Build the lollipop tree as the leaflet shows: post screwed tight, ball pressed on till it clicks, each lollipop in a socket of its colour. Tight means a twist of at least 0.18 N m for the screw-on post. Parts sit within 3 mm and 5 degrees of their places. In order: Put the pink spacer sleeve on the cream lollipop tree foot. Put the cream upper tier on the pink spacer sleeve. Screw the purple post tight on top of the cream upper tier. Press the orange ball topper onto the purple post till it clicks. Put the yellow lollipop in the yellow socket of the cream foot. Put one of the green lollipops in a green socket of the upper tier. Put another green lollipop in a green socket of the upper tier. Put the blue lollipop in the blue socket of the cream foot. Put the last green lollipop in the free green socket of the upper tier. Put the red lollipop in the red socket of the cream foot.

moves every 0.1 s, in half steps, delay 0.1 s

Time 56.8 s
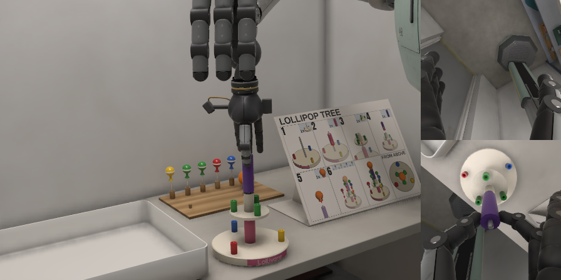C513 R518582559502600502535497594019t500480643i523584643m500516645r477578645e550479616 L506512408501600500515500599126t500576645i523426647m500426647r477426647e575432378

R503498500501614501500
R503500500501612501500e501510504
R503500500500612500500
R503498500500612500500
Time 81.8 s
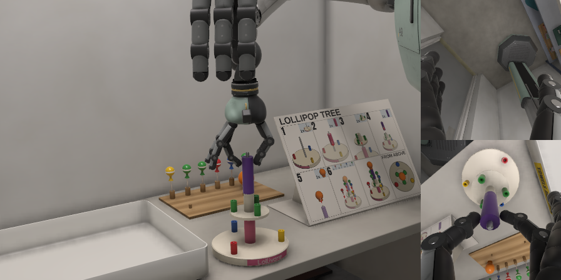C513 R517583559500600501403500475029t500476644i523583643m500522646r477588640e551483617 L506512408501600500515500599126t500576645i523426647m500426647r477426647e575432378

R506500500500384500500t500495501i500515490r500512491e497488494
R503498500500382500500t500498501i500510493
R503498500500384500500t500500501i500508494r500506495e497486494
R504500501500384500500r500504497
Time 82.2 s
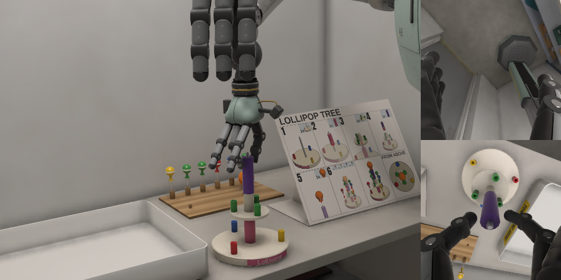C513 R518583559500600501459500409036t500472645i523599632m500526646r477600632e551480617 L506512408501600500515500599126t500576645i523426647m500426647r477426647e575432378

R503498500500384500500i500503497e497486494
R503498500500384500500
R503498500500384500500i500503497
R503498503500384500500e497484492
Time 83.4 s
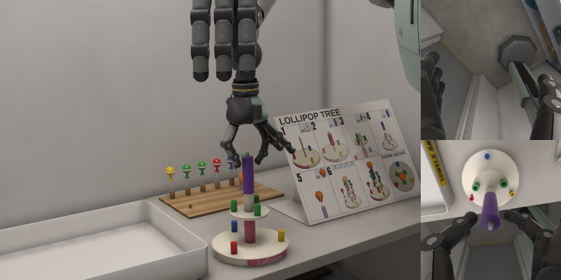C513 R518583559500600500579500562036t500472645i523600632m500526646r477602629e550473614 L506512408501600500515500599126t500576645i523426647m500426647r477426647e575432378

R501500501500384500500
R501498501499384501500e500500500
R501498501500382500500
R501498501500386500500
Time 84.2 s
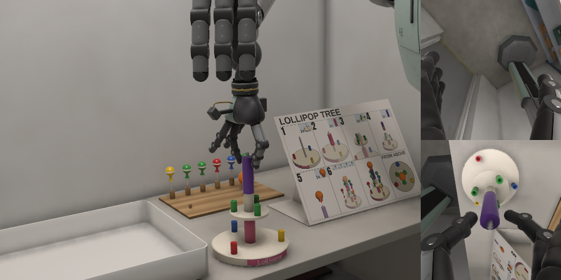C513 R517583559500600501425500566036t500472645i523600632m500526646r477602629e549470612 L506512408501600500515500599126t500576645i523426647m500426647r477426647e575432378

R501500501500478500500
hold
R503498500
Rt500502500i500503498m500499501
Rt500506500m500496501
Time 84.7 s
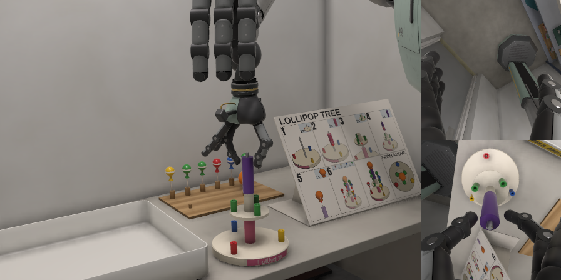C513 R517583559500600501419500559035t500473645i523600631m500526646r477602629e549470612 L506512408501600500515500599126t500576645i523426647m500426647r477426647e575432378

R501498501500502500500m500492500
Rt500506500m500494500
R503500500500502500500t500506500m500494500
R503500500499504501500t500504499m500495499
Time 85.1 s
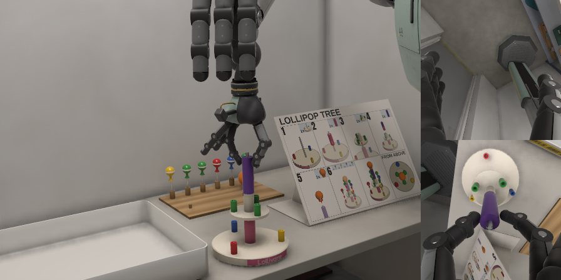C513 R517583559501600501420500560024t500478645i523602629m500519647r477602629e549470612 L506512408500600500515500599126t500576645i523426647m500426647r477426647e575432378

R501498501499512501500t500512495i500496504m500483493r500496503
R503498503500550500500t500520491i500494505m500471485r500494505
R503498503500592500500t500520491i500494505m500471485r500494505e500510503
R501498501500612500500t500521491i500494505m500470485r500494505
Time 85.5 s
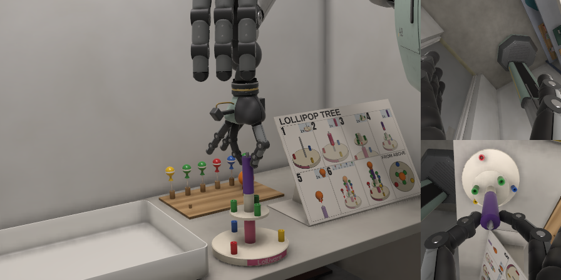C513 R517583559501600500447500585019t500480645i523597634m500517646r477597634e550471613 L506512408501600500515500599126t500576645i523426647m500426647r477426647e575432378

R503498503500618500500t500522490i500494505m500469484r500494505
R503498503500618500500i500493505r500493505
R504498501500616500500r500493504e500512503
R504498501500616500500
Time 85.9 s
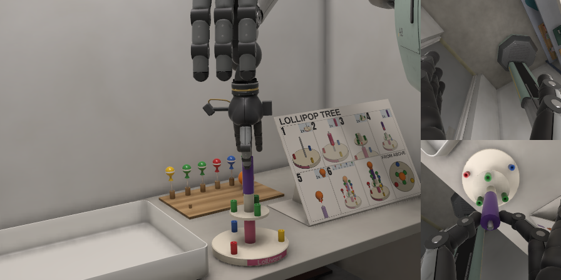C513 R518583559501600500533500594019t500480644i523590639m500517646r477589640e550475615 L506512408501600500515500599126t500576645i523426647m500426647r477426647e575432378

R504498501500616500500i500496502r500495503
R504498501500618500500i500495503r500493504
R504498501500618500500e500512503
R504498501500618500500t500522490i500495503r500496502
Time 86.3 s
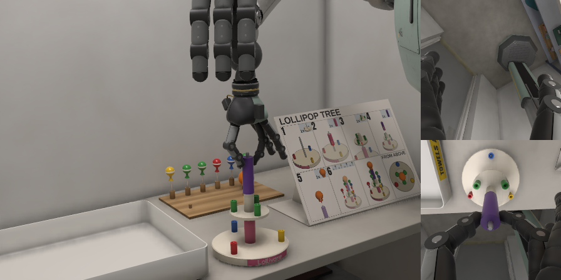C513 R518583559500600499594500534019t500480644i523585642m500517646r477582643e551478617 L506512408501600500515500599126t500576645i523426647m500426647r477426647e575432378

R503498500500616500500
R503498500500616500500i500498501m500468483r500498501e497510497
R503498500500616500500
R503498500500616500500
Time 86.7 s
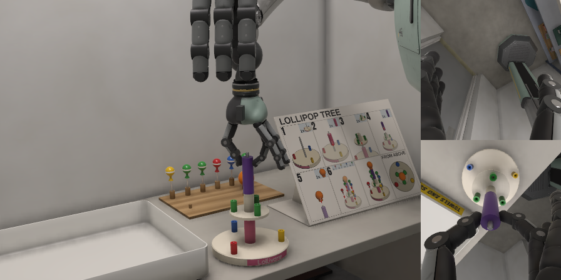C513 R518583559500600500586500449019t500480644i523582644m500517646r477580645e551481617 L506512408501600500515500599126t500576645i523426647m500426647r477426647e575432378

R503500500500614500500e499512501
R503500500500596500500
R503502500500578500500
R503502500500570500500
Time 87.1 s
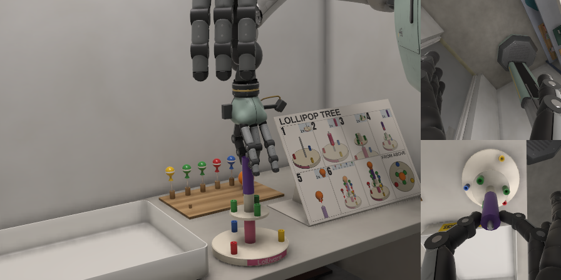C513 R518583559500600500529500404019t500480644i523582644m500517646r477580645e551484618 L506512408500600500515500599126t500576645i523426647m500426647r477426647e575432378

R503504500500564500500
R503504500500540500500
hold
Rt500523490i500499500m500466482
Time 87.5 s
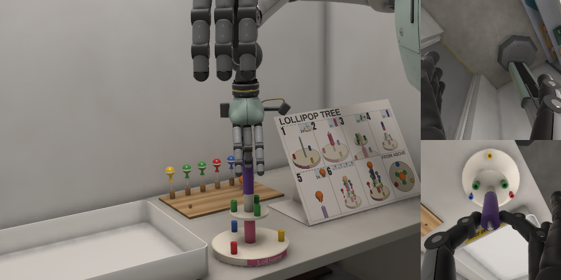C513 R518583559499600500498500400019t500480644i523582644m500517646r477579645e551485618 L506512408500600500515500599126t500576645i523426647m500426647r477426647e575432378

hold
R503502500500504500500
R503504500500520500500i500497501e497498497
R501504499500532500500e494490494
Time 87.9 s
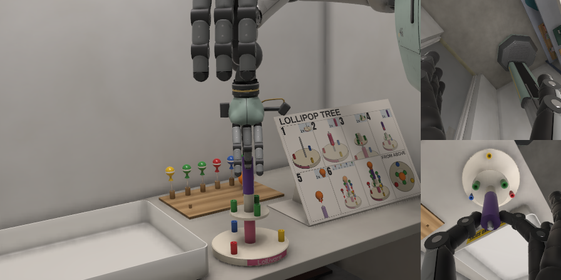C513 R518583559499600500492500400019t500480644i523580644m500517646r477579645e551485618 L506512408501600500515500599126t500576645i523426647m500426647r477426647e575432378

R501504499500524500500
R503504500500510500500
hold
hold
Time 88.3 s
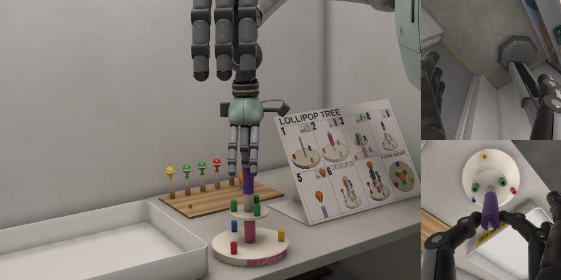C513 R518583559499600500481500402019t500480644i523578645m500517646r477579645e551484618 L506512408500600500515500599126t500576645i523426647m500426647r477426647e575431378

R503504500500520500500
R501504499500536500500
R501504499500526500500
hold
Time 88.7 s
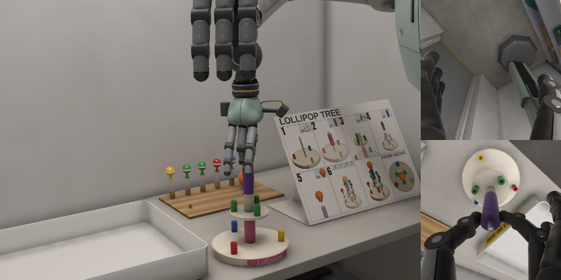C513 R518583559500600501465501406019t500480644i523578645m500517646r477579645e551484618 L506512408500600500515500599126t500576645i523426647m500426647r477426647e575431378

hold
R503504500t500517493m500474488
R503504500500498500500t500506498m500491497
Rt500499500m500500501
R503504500500502500500m500501500
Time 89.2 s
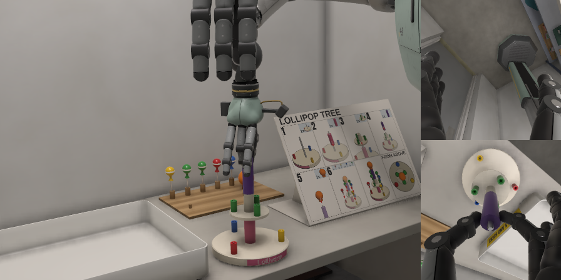C513 R518583559499600501465501406020t500479644i523578645m500518646r477579645e551484618 L506512408500600500515500599126t500576645i523426647m500426647r477426647e575431378

hold
R503500500499498499500t500499500m500500499
R503492500t500497500m500502500
R503482500499500501500t500493500i500508496m500508500r500508496e501482496
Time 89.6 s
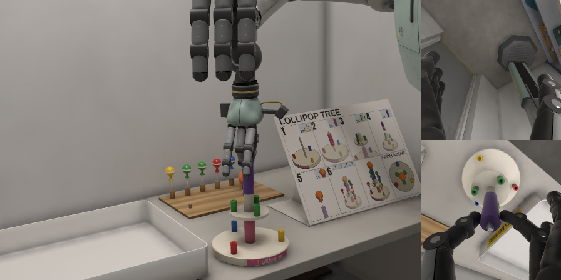C513 R518584559500600500465500406024t500478644i523578645m500520646r477579645e551484618 L506512408501600500515500599126t500576645i523426647m500426647r477426647e575431378

R501464501t500489500i500514492m500511500r500513492e506458497
R499454513t500488500i500514492m500512500r500513492e513454501
R492472545500504500500t500488500i500513491m500512500r500512492e528476520
R484502579500508500500t500488500i500510492m500512500r500511491
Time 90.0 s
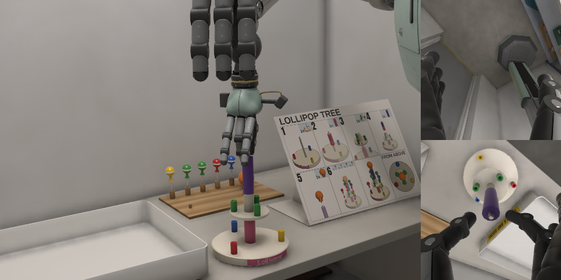C513 R517576561499600500464500407046t500467645i523592637m500531646r477592638e555477620 L506512408500600500515500599126t500576645i523426647m500426647r477426647e575432378

R478520596500508500500t500487500i500509493m500512500r500508493
R477528603500510500500t500489500i500505496m500511500
R478530605500510500500i500503498r500502498
R480532603501510501500i500501499
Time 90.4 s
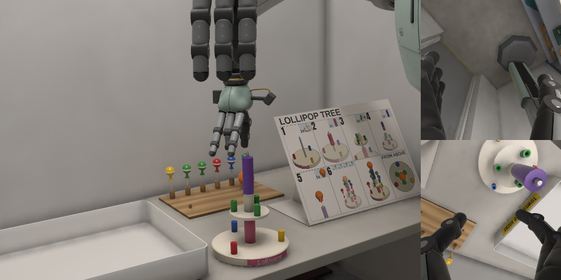C513 R512581582500600500458499409073t500454645i523601630m500545646r477598633e565481627 L506512408501600500515500599126t500576645i523426647m500426647r477426647e575432378

R484532602501510501500r500502498
R490532602501510501500
R498532602501510501500
R505534600500510500500
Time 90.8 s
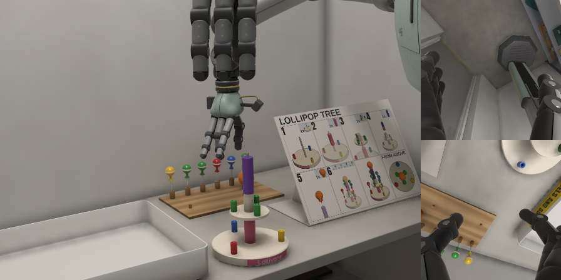C513 R509588605499600500451500413077t500452645i523602629m500547646r477596635e572486632 L506512408500600500515500599126t500576645i523426647m500426647r477426647e575432378

R515536599500510500500e523516511
R521536599501512501500e521510510
R525534597501512501500e526516511
R526534596501510501500e521522510
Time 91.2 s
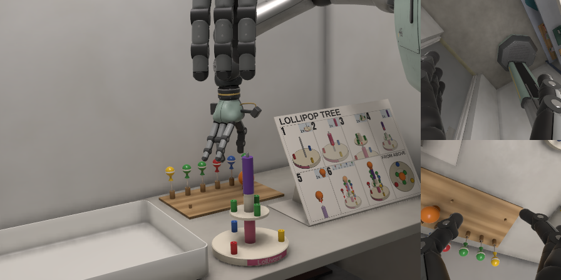C513 R512596627500600500444500417077t500452645i523602629m500547646r477595635e577489635 L506511408500600500515500599126t500576645i523426647m500426647r477426647e575432378

R526534596501510501500e517526506
R525534595501510501500e506518503
R528538597501510499500e499530499
R523534596501510501500 Le496498504
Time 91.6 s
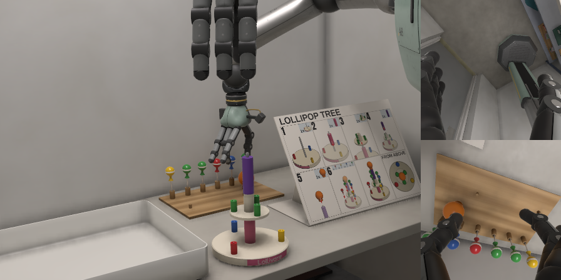C513 R517605648500600500438500422077t500452645i523602629m500547646r477595635e580495636 L506512408500600500515500599126t500576645i523426647m500426647r477426647e575432378

R523534585501508501500e489530494
R520532568501506501500
R516534541
R506528517
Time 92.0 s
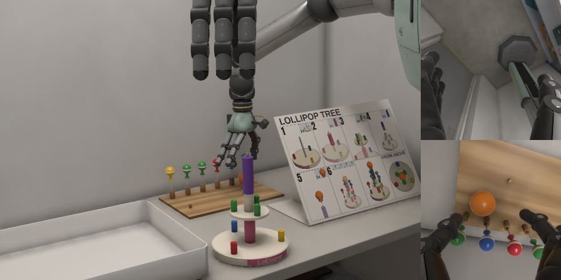C513 R522613666500600500433500425077t500452645i523602629m500547646r477595635e577501634 L506512409500600500515500599126t500576645i523426647m500426647r477426647e575431378

R503518503
hold
hold
hold
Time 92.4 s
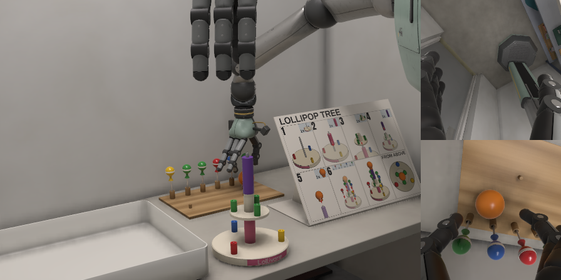C513 R522617667500600500433500425077t500452645i523602629m500547646r477595635e576503634 L506512408501600500515500599126t500576645i523426647m500426647r477426647e575431378

hold
hold
R501496496
hold
